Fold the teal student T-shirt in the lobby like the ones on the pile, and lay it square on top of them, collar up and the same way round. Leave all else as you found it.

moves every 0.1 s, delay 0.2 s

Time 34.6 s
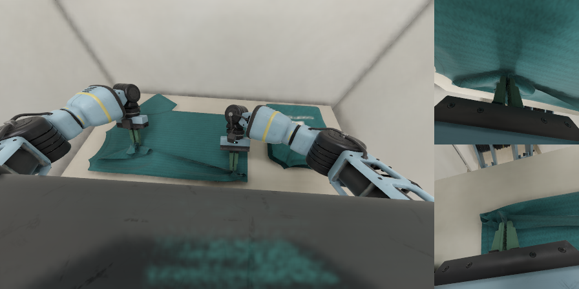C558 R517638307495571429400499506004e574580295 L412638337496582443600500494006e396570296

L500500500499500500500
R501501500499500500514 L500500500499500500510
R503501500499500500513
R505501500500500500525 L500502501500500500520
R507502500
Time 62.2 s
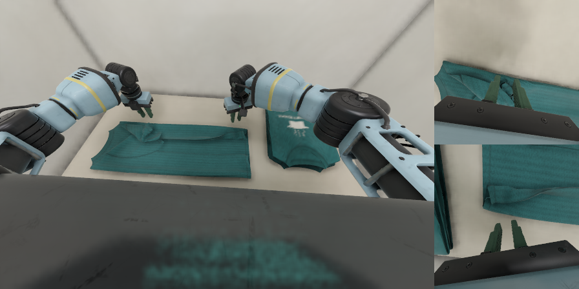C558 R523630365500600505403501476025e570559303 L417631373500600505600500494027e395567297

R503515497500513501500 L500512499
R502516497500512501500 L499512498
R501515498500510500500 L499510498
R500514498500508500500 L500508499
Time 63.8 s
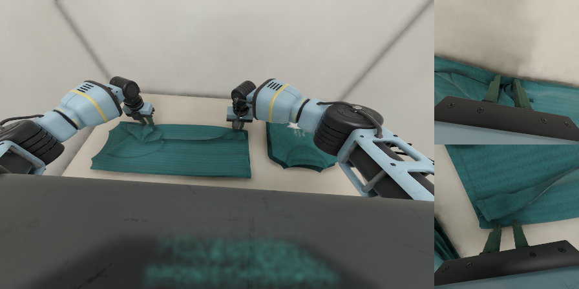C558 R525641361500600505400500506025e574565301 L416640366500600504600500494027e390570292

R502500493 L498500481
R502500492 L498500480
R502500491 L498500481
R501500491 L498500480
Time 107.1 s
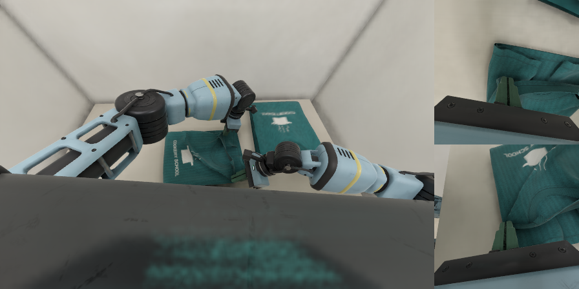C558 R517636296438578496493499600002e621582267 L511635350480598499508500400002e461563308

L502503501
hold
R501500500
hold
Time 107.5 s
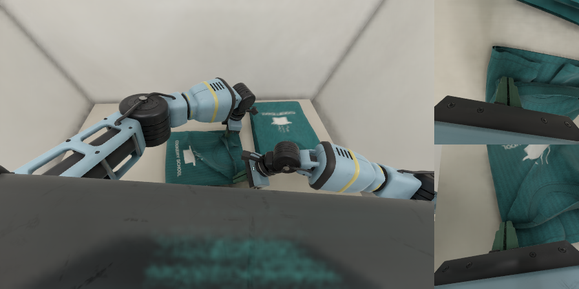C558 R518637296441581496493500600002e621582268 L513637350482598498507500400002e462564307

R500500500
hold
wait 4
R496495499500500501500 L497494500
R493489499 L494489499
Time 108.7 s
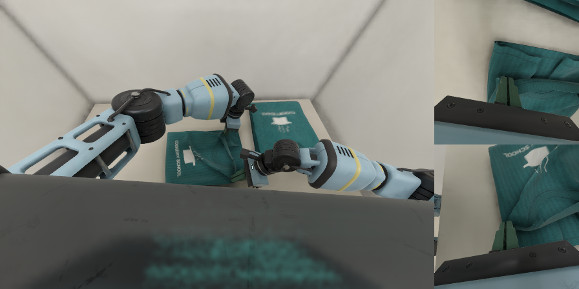C558 R515632296440580496493500600002e619582270 L510632350482598499507500400002e456561309

R485481499500500502500e494496511 L487480498
R484479499500500502500 L487480498
R483478499500500503500 L486479499
R482478499500500503500 L484479498
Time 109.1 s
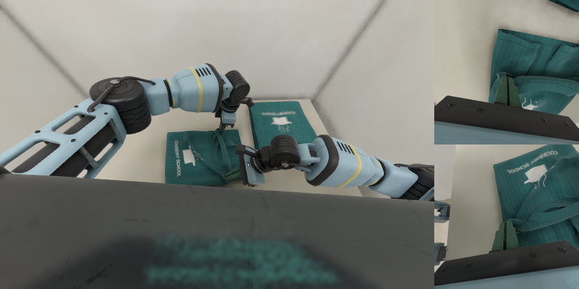C558 R509624295437578496493499600002e616580274 L505623349482598499507500400002e447555312

R482478500500500503500 L483477499
R480477500499500503500 L482477499
R480475499499500503500 L482476498
R480475499500500504500 L482476498
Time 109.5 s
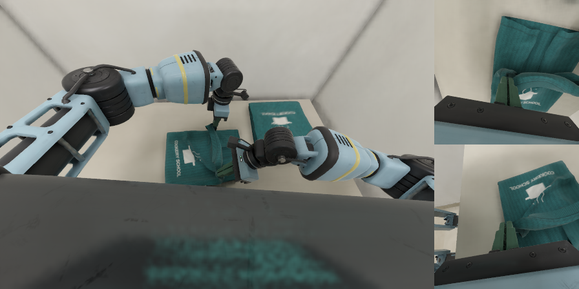C558 R501614295434575496493499600002e611580279 L497614348483598499507500400002e438550313

R480475499500500504500 L482475499
R481475499 L482475499e481484499
R480475499500500501500 L481475498e481483498
R479476499 L480476498
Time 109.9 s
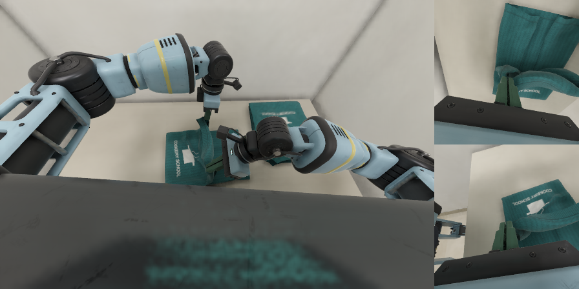C558 R492603295430571495493500600002e604578285 L489603348483598499507500400002e429544313

R481477499 L481476498
R483477499e483487515 L483477498
R487476500 L487476499
R492477500 L491478500
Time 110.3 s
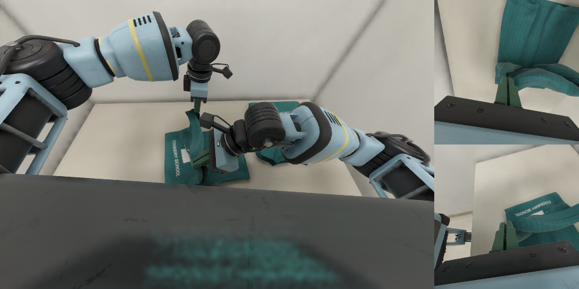C558 R484593294430571495493500600002e595574292 L481592347483598499507500400002e421538312

R496478499 L496479500
R499479499 L499479499e499482498
R500480500 L500480500e501478498
R500481500 L501481500e502483498
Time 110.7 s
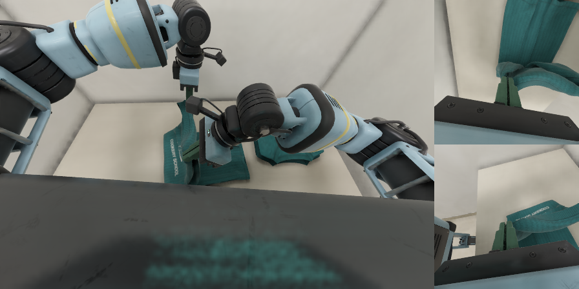C558 R480583294430571496493500600002e592568296 L478583347483598498507500400002e419532311

R500483500 L501484500e502488498
R500486500 L501486501e502488498
R500492500 Le502492499
L500498500
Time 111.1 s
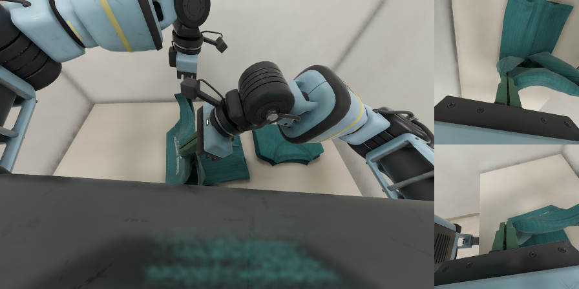C558 R480575294430571496493500600002e591563298 L478575347482598499507500400002e420526310

hold
hold
hold
hold
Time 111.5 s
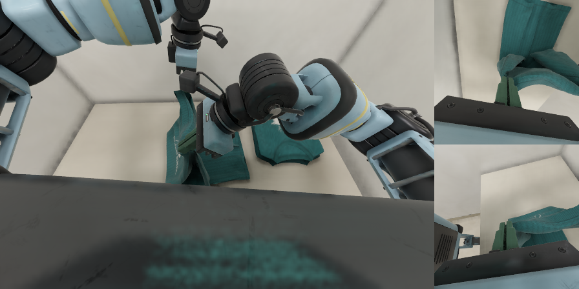C558 R480573294430571496493500600002e591563298 L478573347482598499507500400002e420525310

hold
hold
hold
hold
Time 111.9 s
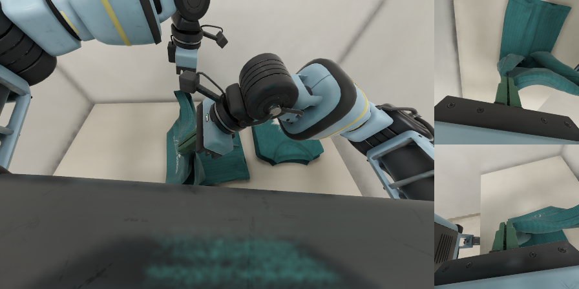C558 R480573294430571496493500600002e591563298 L478573347482598499507500400002e420525310

hold
hold
hold
hold
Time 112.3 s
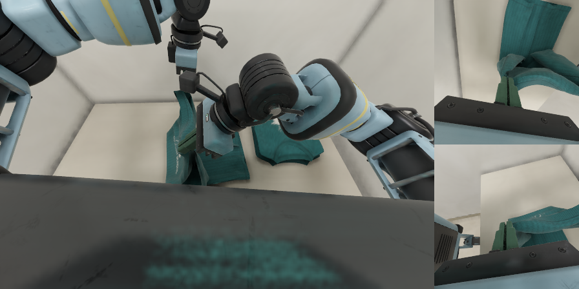C558 R480573294430571496493500600002e591563298 L478573347482598499507500400002e420525310

hold
hold
hold
hold
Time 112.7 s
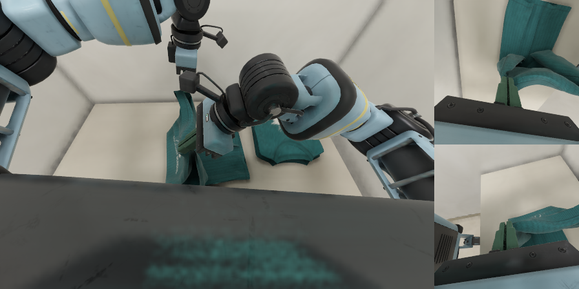C558 R480573294430571496493500600002e591563298 L478573347482598499507500400002e420525310

hold
hold
R500497500 L501496500
R500494500 L501493500
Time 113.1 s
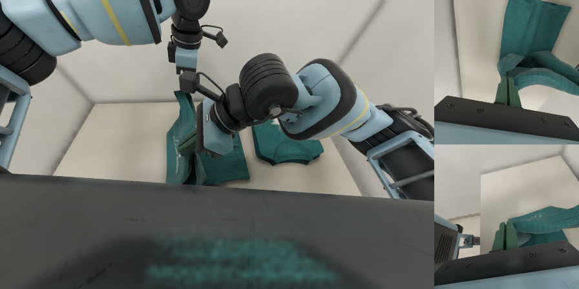C558 R480573294430571496493500600002e591563298 L478573347482598499507500400002e420525310

R501492500 L502490500500500501500e504492499
R501492500 L502489500500500502500e506487498
R502491500 L502487500500500502500e507486498
R501490500 L502487500e505486497
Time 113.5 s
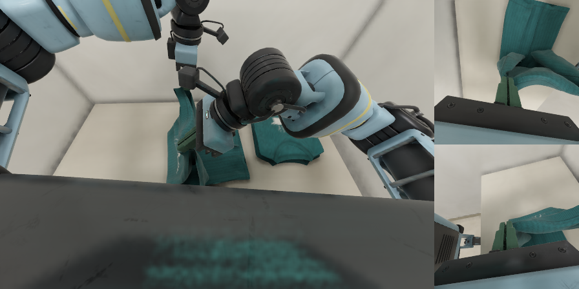C558 R481571294430571496494500600002e590561298 L479570347481598499507500400002e422521309

R501492500 L502490500500500501500e505487497
R501493500 L501492500e505490498
L501495500
hold
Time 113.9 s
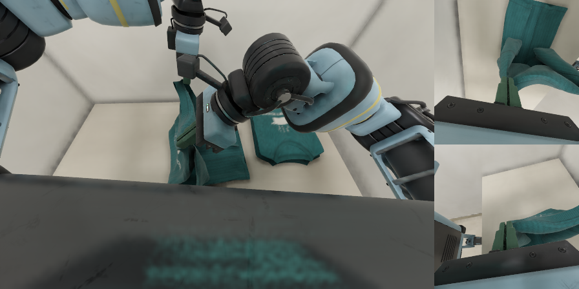C558 R481567294430571496493500600002e590559299 L479565347480598499507500400002e424516308

L500501500
hold
hold
hold
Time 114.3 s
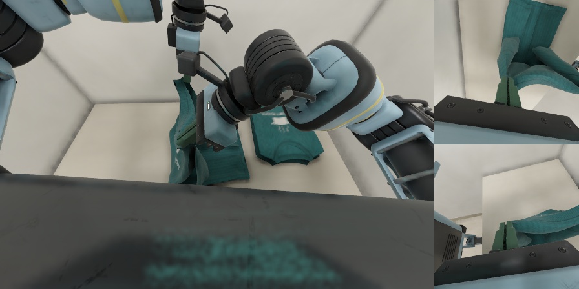C558 R481567294430571496493500600002e590559299 L479565347480598499507500400002e424516308

hold
hold
hold
hold
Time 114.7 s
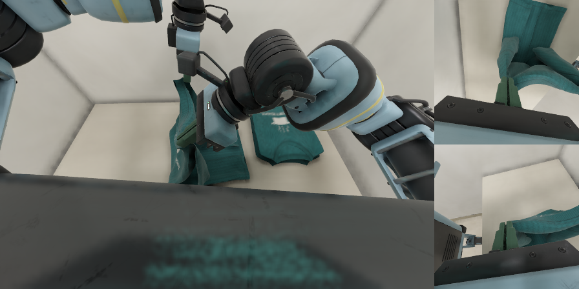C558 R481567294430571496493500600002e590559299 L479565347480598499507500400002e424516308

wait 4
L501500500
R505502501 L506503501
R511506501500500499500 L511506501
R516508501500500498500 L515508502500500499500
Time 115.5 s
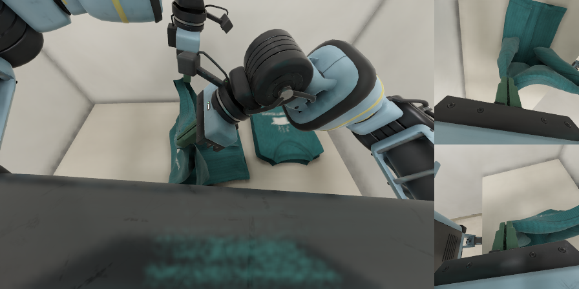C558 R482567294430571496493500600002e591559299 L480565347480598499507500400002e425516309

R518510502500500497500 L517509502
R519512502500500497500 L518512502500500499500
R519514502500500497500 L518514502500500498500
R520516502500500496500 L518516502500500497500
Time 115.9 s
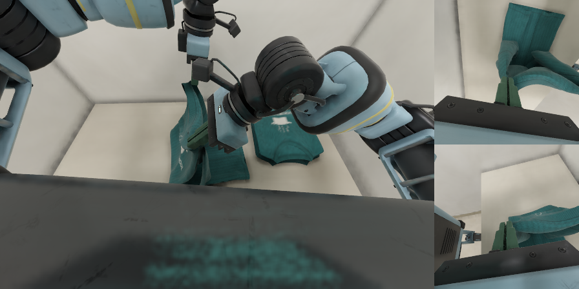C558 R488571295432573496493500600002e598561295 L487569348481598499507500400002e431519310

R519518502501500496500 L519517502501500497500
R518519502501500496500 L518519502501500497500e512508503
R518520502500500496500 L517520502500500497500e511508502
R516520501500500497500 L514520502500500497500
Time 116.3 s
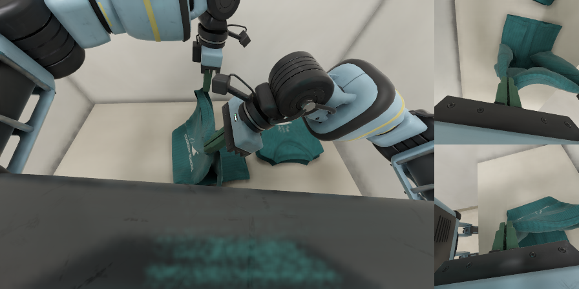C558 R497578295436577496493499600002e605564291 L495576349484599499507500400002e437523312

R514520501500500497500 L513520501500500497500
R513520501500500496500 L511520501500500498500
R511518501500500497500 L510518501501500498500
R509516501500500498500 L509516500501500498500
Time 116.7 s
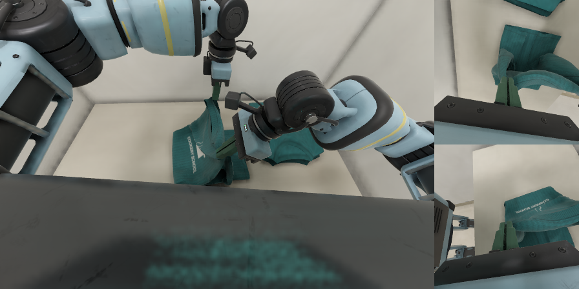C558 R504587296440580496493500600002e610566287 L501585349488599499507499400002e440528313

R506514500500500498500 L506513500500500498500
R503508500 L503507501
hold
hold
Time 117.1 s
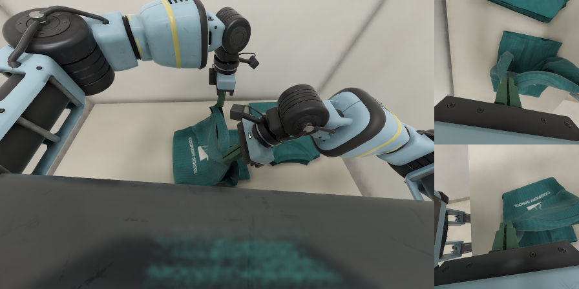C558 R507594296442582496493500600002e612568284 L504591350491600499507500400002e442532313

hold
hold
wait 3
R497496501500500501500 L498497500500500499500
R494491502500500503500 L495494499500500498500
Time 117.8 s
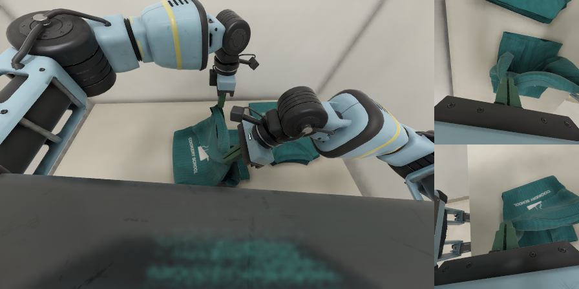C558 R507594296443582496493500600002e612568284 L504591350491600499507500400002e442532313

R491488503500500504500 L493493500500500497500
R489488504500500504500 L493492501500500496500
R488487505500500505500 L492491501500500496500
R488486507500500506500e494496506 L491490500500500496500
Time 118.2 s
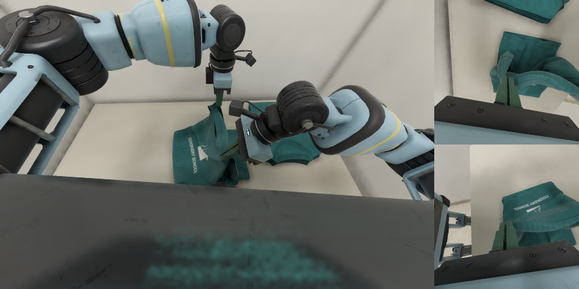C558 R504589298439579496493500600002e610568286 L502589350495600500507500400002e437531313

R487486509499500506500 L490489500500500496500e483493498
R487486510499500506500 L489489501500500496500
R487487511500500505500 L489489501500500495500
R487489512500500505500 L489490501500500494500
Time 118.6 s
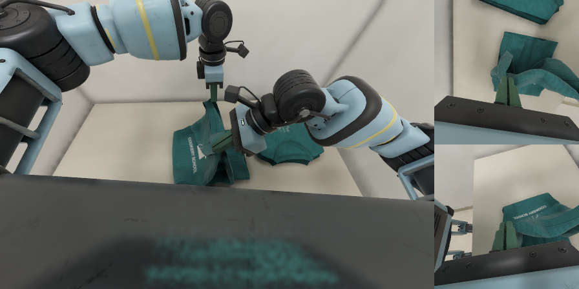C558 R498583301432573496493500600002e607567288 L497584350502600500507500400002e429528312

R488489513500500505500 L489490501501500494500
R490491514500500504500 L490490501500500494500
R491493514500500504500 L491491501500500495500
R492494514500500504500 L492493500500500496500
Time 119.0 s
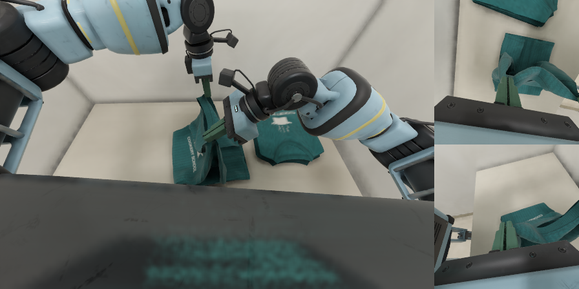C558 R493578307427568495493500600002e603567291 L493579350511599501507500400002e420528311

R494495513500500503500 L493493500500500496500
R495496510500500502500 L494494501500500497500
R497498506 L497497501500500498500
R499499502500500501500
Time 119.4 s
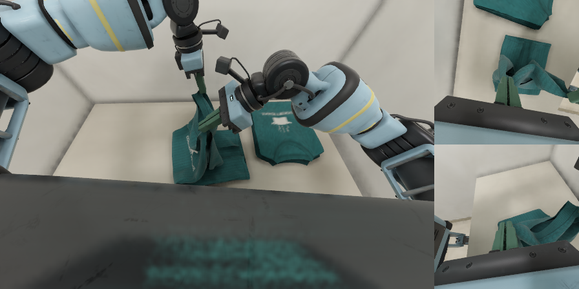C558 R490576312424565495493500600002e600567292 L489576351516599501507500400002e415528309

hold
hold
hold
hold
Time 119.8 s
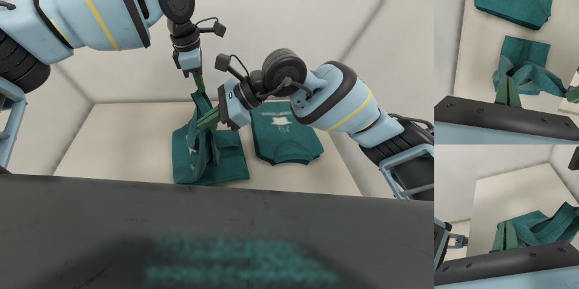C558 R490575313423564495493499600002e600568292 L489576351517599501507499400002e415528309

hold
hold
hold
hold
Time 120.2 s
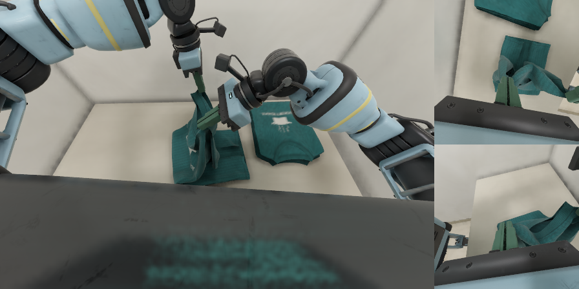C558 R490575313423564495493499600002e600568292 L489576351517599501507499400002e415528309

hold
hold
hold
hold
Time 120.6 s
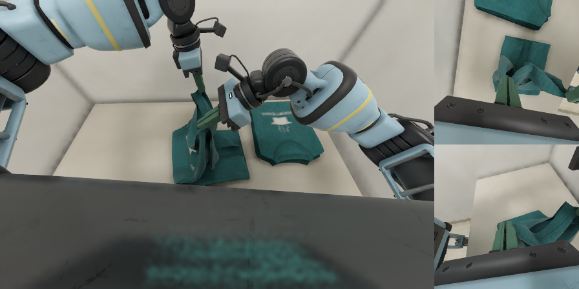C558 R490576313423564495493499600002e600568292 L489576351517599501507499400002e415528309

hold
hold
hold
hold
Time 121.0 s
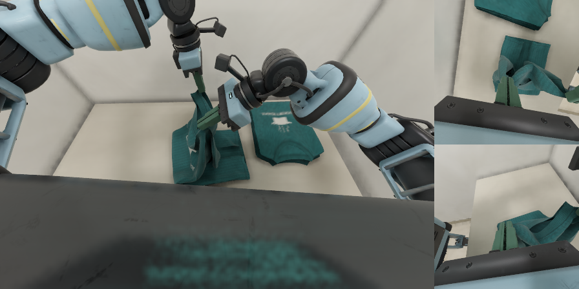C558 R490576313423564495493499600002e600568292 L489576351517599501507499400002e415528309

hold
hold
R503505501 L504503500
R506510501500500499500 L509507500
R509513502 L513510501500500501500
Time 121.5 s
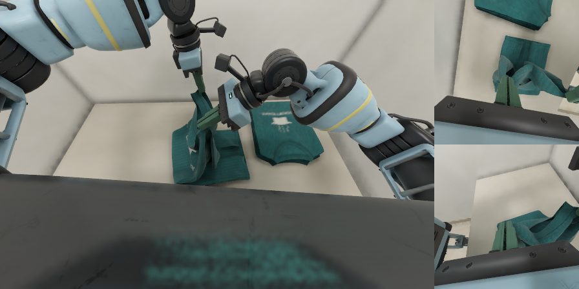C558 R490576313423564495493499600002e600568292 L489576351517599501507500400002e415529309

R510514502500500499500 L514510501
R511517502500500498500 L515512501500500501500
R511518502 L516513502e517502504
R512519502500500498500 L517515502500500501500
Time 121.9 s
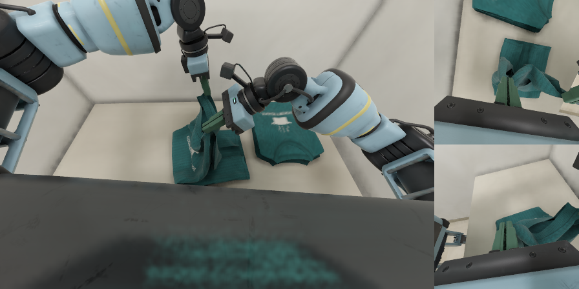C558 R494582314425565495493500600002e603571289 L495581351516599501507499400002e421531311

R513520501 L517516501501500501500
R513521501500500498500 L517518501
R513522501500500497500 L516519502500500501500
R514522499501500496500 L515519501500500502500
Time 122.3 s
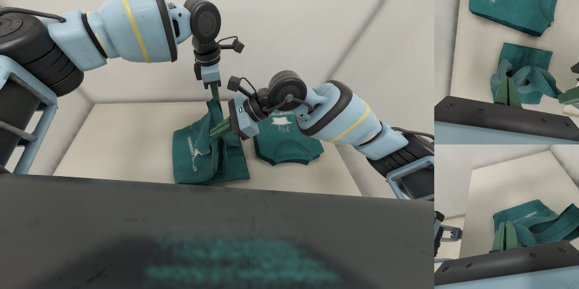C558 R499591314426567495493500600002e607574285 L502588352514599501507500400002e428533313

R515522497501500496500 L514520500500500503500
R514520495500500496500 L513520500500500503500
R514520494500500495500 L512521499500500503500
R513519492500500495500 L511520499500500502500
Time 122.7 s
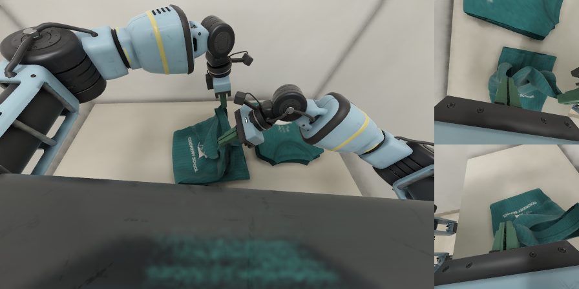C558 R505600314430571495493499600002e611576281 L509596352511599501507500400002e437538314

R512517491500500496500 L510519499500500502500e516506500
R511516491500500496500 L509518499500500502500
R510514491500500496500 L508515499500500502500
R509512493501500497500 L506514499
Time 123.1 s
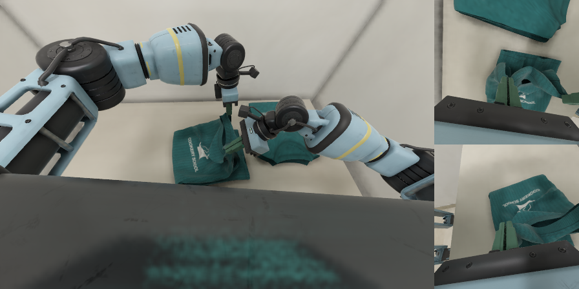C558 R511608310435576495493500600002e615577277 L514605352507600500507500400002e444541313

R507510494500500498500 L504512500500500501500
R504506496 L502507500
R501502499500500499500
hold
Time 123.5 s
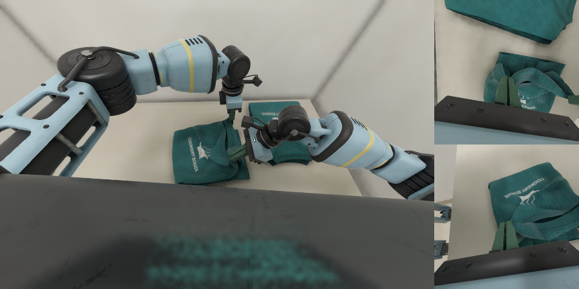C558 R515613307438578496493500600002e617578275 L516611351505600500507500400002e447544313

hold
hold
hold
hold
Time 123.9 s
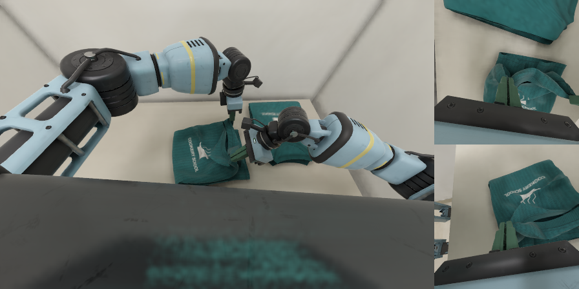C558 R515613307439579496493500600002e617577275 L516611351505600500507500400002e447544313

R502502498500500499500 L502503500
R504505496500500498500 L505507500
R506509494500500497500 L507510500
R507510494501500496500 L507510500
R508510494501500496500 L507511500
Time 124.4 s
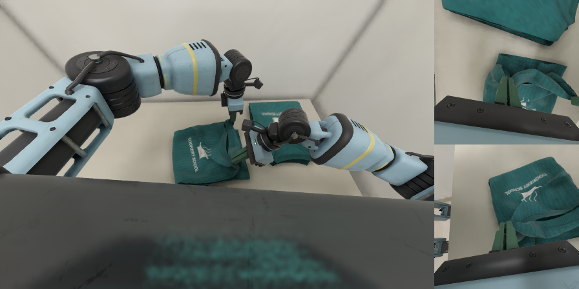C558 R516616306441580496493500600002e618578274 L518613351505600500507500400002e450546313

R509511494500500496500 L508513500500500499500
R509513493500500495500 L509515499
R508513493500500495500 L510515499
R508514493500500495500 L510515499
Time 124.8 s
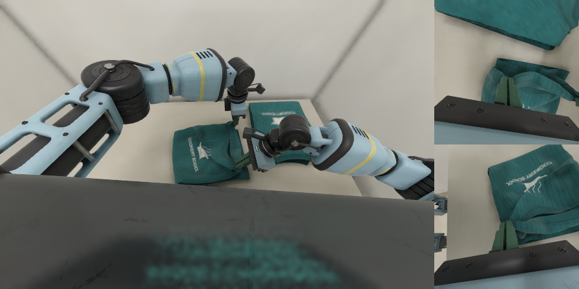C558 R520621303446584497493500600002e619578272 L522619351506600500507499400002e454550312

R509515493500500495500 L509516499
R509514493501500494500 L509515499501500499500
R508514494501500494500e501498499 L509515500
R507514494500500494500e500499500 L508514500500500499500
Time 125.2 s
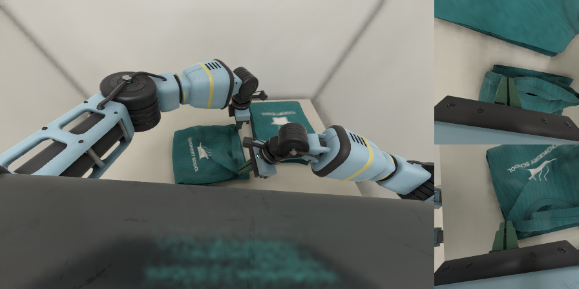C558 R524627300453588497493500600002e620579271 L526626351507600500508500400002e459554310

R507513495500501494500e500501500 L507513499
R506513495500500495500 L507513499500500499500
R506511496501500495500 L506511499
R505510496501500495500 L506510499
